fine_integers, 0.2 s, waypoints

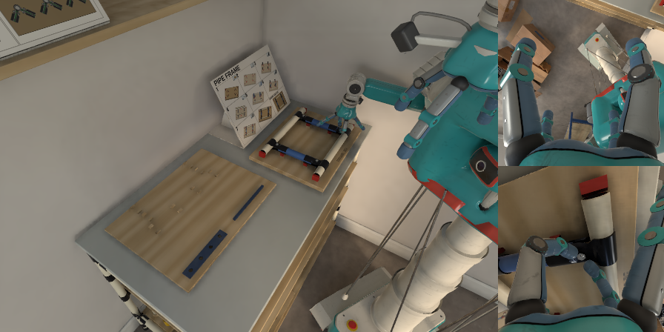R -40 -598 849, 3 -6 -100, 51 86 -4, 16, tips 0 -15 111, 96 0 109, 0 14 111, -96 0 109. L 417 -18 1390, 0 0 -100, 0 -100 0, 126, tips 0 73 123, 73 0 123, 0 -73 123, -73 0 123. Base. Camera 770 129 1616, -33 -64 -70, -89 45 0
-4037,-59765,84916,8193,29825,-807,1569,0,-1479,11142,9614,0,10867,0,1430,11141,-9609,0,10860,41681,-1764,139048,-31400,3,59,12610,0,7271,12312,7280,0,12308,0,-7279,12309,-7280,0,12308,0,0,0

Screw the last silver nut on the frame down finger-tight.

-4147,-59814,84765,8151,29840,-809,582,0,-969,11148,9579,0,10927,0,930,11141,-9575,0,10899,41684,-1761,139050,-31400,4,70,12610,0,7273,12311,7281,0,12307,0,-7280,12308,-7280,0,12308,3,-11,-3
